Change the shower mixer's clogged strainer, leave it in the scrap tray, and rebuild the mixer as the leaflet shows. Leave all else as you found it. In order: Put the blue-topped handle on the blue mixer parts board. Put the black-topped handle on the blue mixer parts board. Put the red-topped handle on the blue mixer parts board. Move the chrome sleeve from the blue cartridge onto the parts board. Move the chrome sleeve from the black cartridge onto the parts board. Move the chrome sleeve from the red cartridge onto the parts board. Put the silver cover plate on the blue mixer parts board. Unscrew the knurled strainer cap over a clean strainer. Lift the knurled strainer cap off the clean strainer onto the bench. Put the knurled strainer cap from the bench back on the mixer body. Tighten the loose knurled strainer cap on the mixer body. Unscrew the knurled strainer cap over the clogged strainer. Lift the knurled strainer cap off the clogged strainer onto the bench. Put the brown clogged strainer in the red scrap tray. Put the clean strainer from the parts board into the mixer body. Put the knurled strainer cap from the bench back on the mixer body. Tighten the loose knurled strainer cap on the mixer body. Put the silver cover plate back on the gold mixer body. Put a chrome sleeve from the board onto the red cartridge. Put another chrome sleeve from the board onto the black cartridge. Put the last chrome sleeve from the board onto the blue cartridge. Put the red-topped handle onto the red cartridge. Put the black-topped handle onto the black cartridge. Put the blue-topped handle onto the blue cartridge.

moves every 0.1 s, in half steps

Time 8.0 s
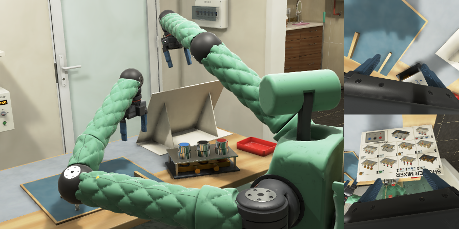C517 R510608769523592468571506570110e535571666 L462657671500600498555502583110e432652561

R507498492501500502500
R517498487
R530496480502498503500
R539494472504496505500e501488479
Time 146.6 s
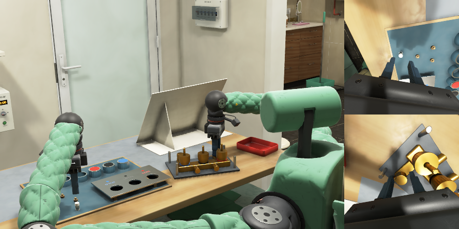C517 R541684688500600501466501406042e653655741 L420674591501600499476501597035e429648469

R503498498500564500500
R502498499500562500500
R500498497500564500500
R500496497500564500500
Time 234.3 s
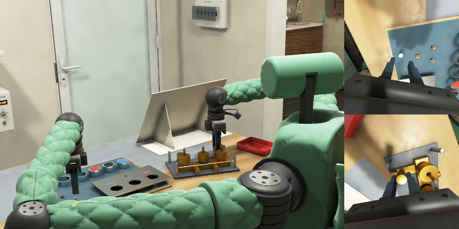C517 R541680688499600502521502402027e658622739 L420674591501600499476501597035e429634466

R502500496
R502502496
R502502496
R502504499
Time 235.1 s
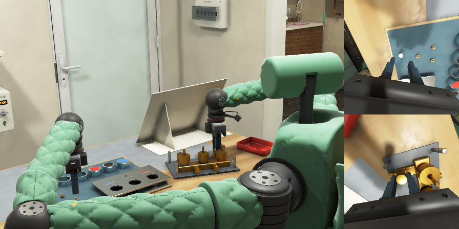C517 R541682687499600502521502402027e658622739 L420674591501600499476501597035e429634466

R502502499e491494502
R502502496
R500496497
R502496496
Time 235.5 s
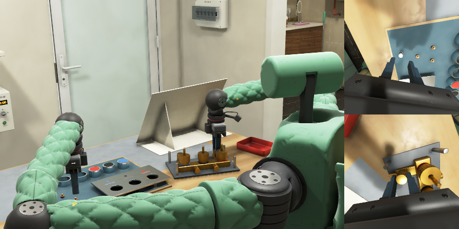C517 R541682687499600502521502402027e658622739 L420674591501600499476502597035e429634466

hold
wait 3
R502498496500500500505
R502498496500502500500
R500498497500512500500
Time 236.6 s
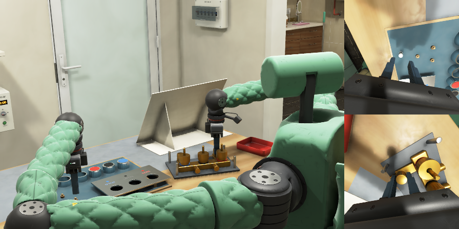C517 R541682688499600502491502400027e657622739 L420674591501600499476501597035e429634466

R500500497500582500500
R500500497500584500500e490494500
R500498497500582500500
R500498497500584500500
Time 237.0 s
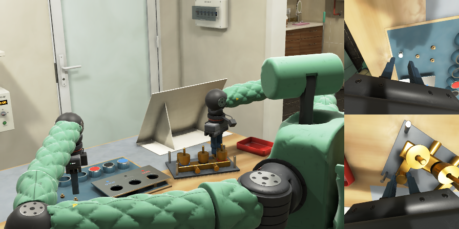C517 R541682688500600502438502422027e657622739 L420675591501600499476502597035e429634466

R500498497500586500500e491494502
R500498497500586500500
R499498496500584500500
R499498496500584500500e490492503
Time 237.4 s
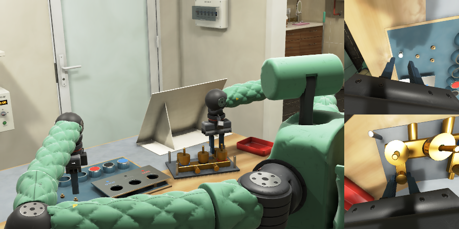C517 R542683689502600501404502473027e658622738 L420674591501600499476501597035e429634466

R499498496500584500500
R499498496500584500500
R500498497500584500500e491494502
R500498497500584500500
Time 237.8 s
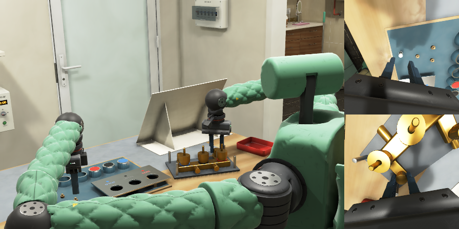C517 R543683689502600500405502532027e658621738 L420674591501600499476502597035e429634466

R500498497500584500500
R500498497500584500500e490494500
R499498496500584500500
R498498497500586500500
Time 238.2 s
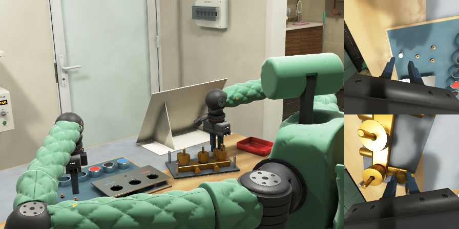C517 R543683689502600499441502581027e658620738 L420674591501600499476502597035e429634466

R498498497500582500500e488492501
R498500497500584500500
R498500497500584500500
R499500498501584502500e491492502
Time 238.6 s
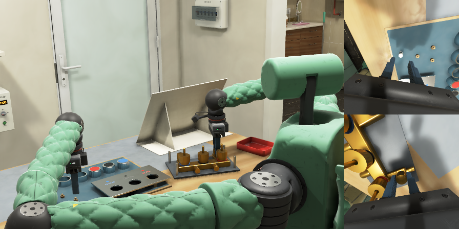C517 R544683688502600498497502600027e658619738 L420674591501600499476501597035e429634466

R499498498501584502500
R499498498500584500500
R499500498500584500500e491496502
R499500498500586500500
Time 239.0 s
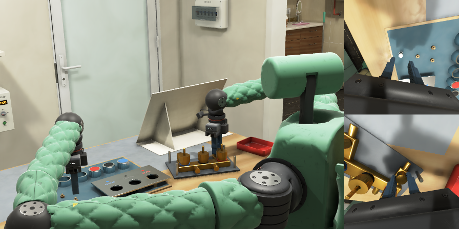C517 R544683688500600498555502584027e658618738 L420674591501600499476502597035e429634466

R500500497501584502500
R499498498501584502500e491492502
R499498498500582500500
R499498498500576500500
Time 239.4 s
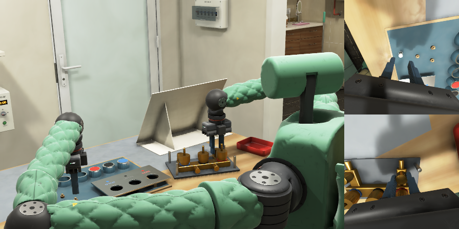C517 R543683687499600498593502538027e658617738 L420674591501600499476501597035e429634466

R500498500500568500500e490494500
R500498500500554500500
R500498500500540500500
R500498500500520500500
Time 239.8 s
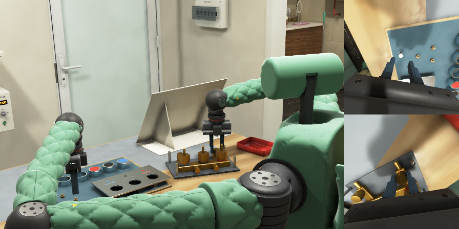C517 R543683687498600499600502498027e658617738 L420674591501600499476501597035e429634466

R499498498500508500500
hold
hold
R500496497500500500500
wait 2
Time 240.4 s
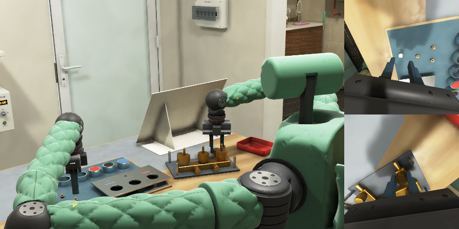C517 R543683687498600499600501494027e658617738 L420674591501600499476502597035e429634466

hold
R500496497500500500500
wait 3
R500496497500500500515
R500496497500500500510
hold
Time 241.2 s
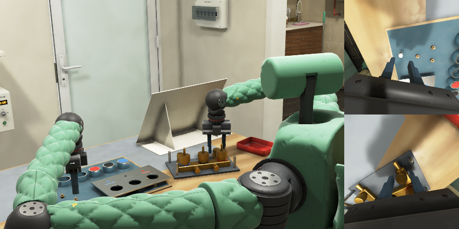C517 R543683687498600499600501494039e658617738 L420674591501600499476501597035e429634466

hold
R502498499
R502498499500488500500
R502500499500472500500
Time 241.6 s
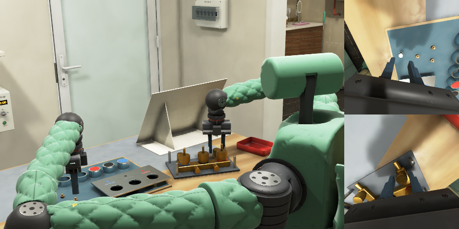C517 R543683687499600499600501500037e658617738 L420674591501600499476501597035e429634466

R499500498500452500500
R500498497500432500500e490498503
R502498499501416502500
R502498499501404502500
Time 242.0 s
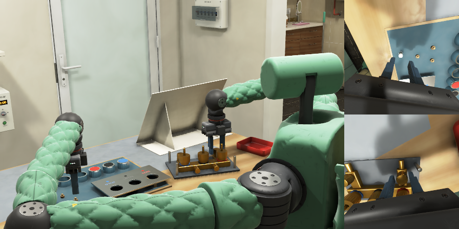C517 R543683687499600498587502549037e658618738 L420674591501600499476501597035e429634466

R500498497500398500500e490500503
R500496497500398500500
R500496497500398500500
R502496499500396500500e490502503
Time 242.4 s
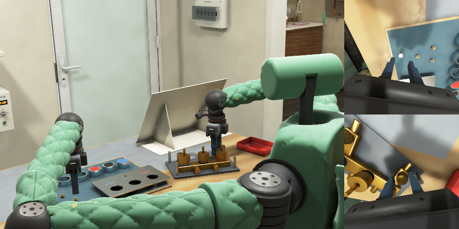C517 R543683688500600498532502595037e658619738 L420674591501600499476501597035e429634466

R502498499500396500500
R503496498500396500500e490498503
R503498498500398500500
R500496497500396500500
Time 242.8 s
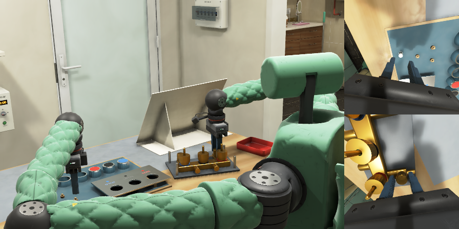C517 R543683689502600499459502591037e658620738 L420674591501600499476501597035e429634466

R500498497500396500500e490502503
R500496497500396500500
R502496499500398500500e491500502
R502498499500398500500
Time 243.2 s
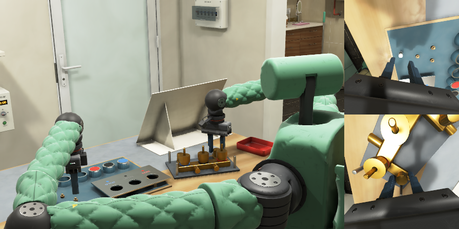C517 R543683689502600500408502540037e657621738 L420674591501600499476501597035e429634466

R500498497498398501500e492500503
R502498496500396500500
R502496499500396500500
R502498499500398500500e490502503
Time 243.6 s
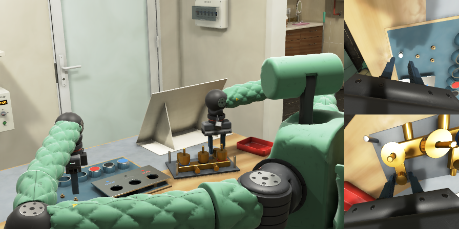C517 R542683689501600501406502466037e657622739 L420674591501600499476501597035e429634466

R502498499500400500500
R500496497500398500500
R500498497500396500500e491502502
R502498499500396500500
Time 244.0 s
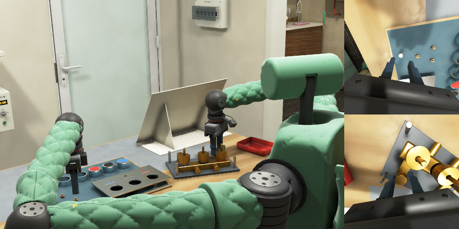C517 R541683688500600502453501412037e657623739 L420675591501600499476501597035e429634466

R502496499500404500500e492500503
R502496499500410500500
R502498499500426500500
R502500499500444500500
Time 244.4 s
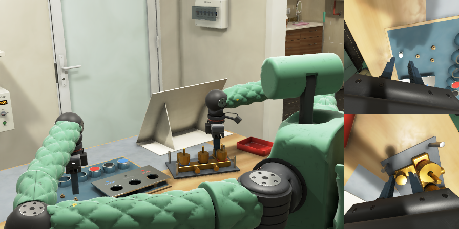C517 R541683687499600501511501401037e658623739 L420674591501600499476502597035e429634466

R500496500501466502500
Re491492502
R500498497500496500500
R502496496500500500495
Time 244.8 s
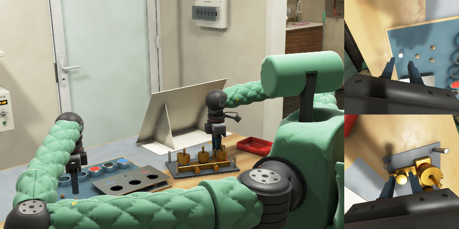C517 R541683687499600501522502402037e658623739 L420674591501600499476501597035e429633466

hold
R502496499
R502498499500500500495
hold
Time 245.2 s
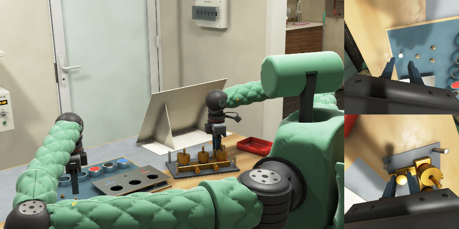C517 R541683687499600501521502402029e658623739 L420674591501600499476501597035e429633466

R500498497500500500495
hold
R500496497
hold
R500496497500500500495
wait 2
R500496497500514500500
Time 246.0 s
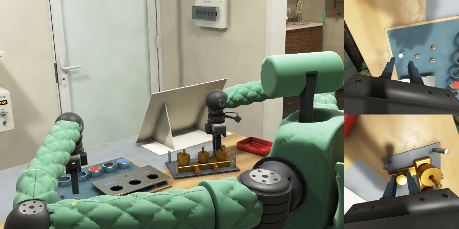C517 R541683687499600501520502402027e658623739 L420674591501600499476501597035e429633466

R500496497500530500500
R500496497500546500500
R500496497500560500500
R502496499500572500500e491492502
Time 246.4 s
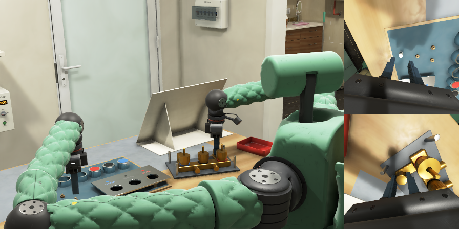C517 R541683688499600502484502401027e658623739 L420674591501600499476501597035e429633466

R502496499500580500500
R502496499500584500500
R502496499500584500500e490496500
R502496499500584500500
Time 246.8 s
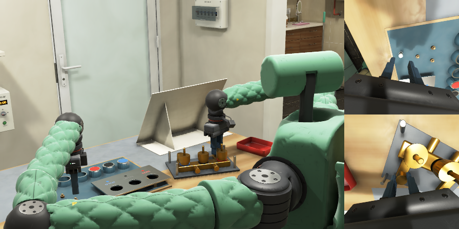C517 R541683688500600502431502428027e658622739 L420674591501600499476501597035e429633466

R502496499500584500500
R502496499500584500500e490492503
R500496497500584500500
R500496497500584500500
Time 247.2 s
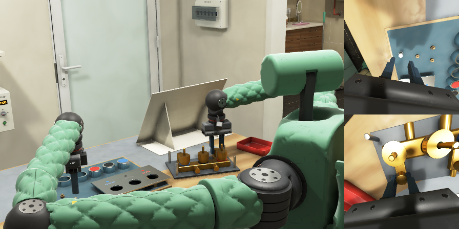C517 R542683689501600501402502480027e658622739 L420674591501600499476501597035e429633466

R500496497500586500500e490496500
R500496497500584500500
R500496497500582500500
R500496497500582500500e491492502
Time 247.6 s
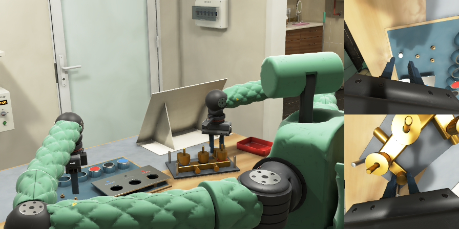C517 R543683689502600500408502540027e658622739 L420674591501600499476501597035e429634466

R500496497500584500500
R500496497500582500500
R500496497500584500500e491492502
R500496497500584500500
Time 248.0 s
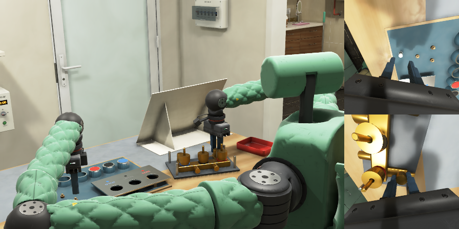C517 R543683689502600499447502585027e658621738 L420674591501600499476501597035e429634466

R500496497500584500500
R502496496500584500500e491494502
R502496496500582500500
R502496496500584500500
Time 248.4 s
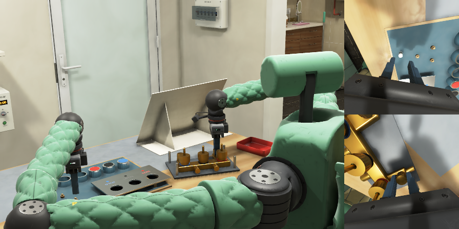C517 R544683688501600498505502600027e658620738 L420674591501600499476502597035e429633466

R502496496500584500500e491494502
R500496497500584500500
R500496497500584500500
R500496497500584500500e490492500
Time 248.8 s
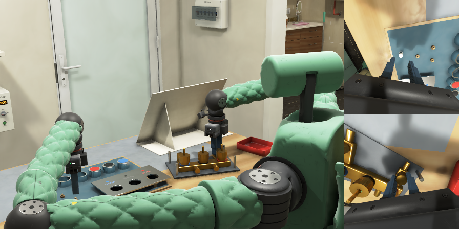C517 R543683687500600498561502579027e658620738 L420674591501600499476501597035e429633466

R500496497500582500500
R500496497500584500500
R500496497500584500500e490492503
R500496497500576500500
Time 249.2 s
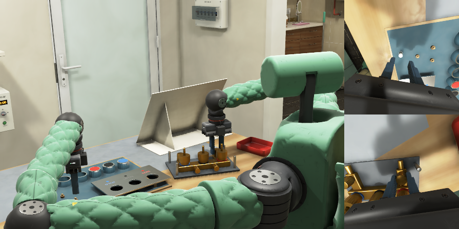C517 R543683687499600498595502531027e658619738 L420674591501600499476501597035e429633466

R500496497500568500500
R500496497500554500500
R500496497500538500500
R500496497500522500500
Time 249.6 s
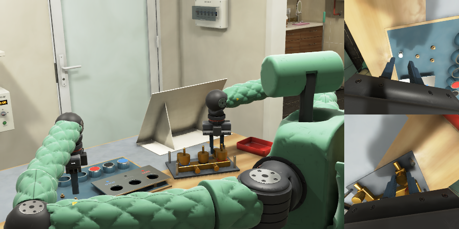C517 R543683687498600499600502496027e658619738 L420674591501600499476502597035e429633466

hold
hold
R500496497500500500514
R500496497500500500511
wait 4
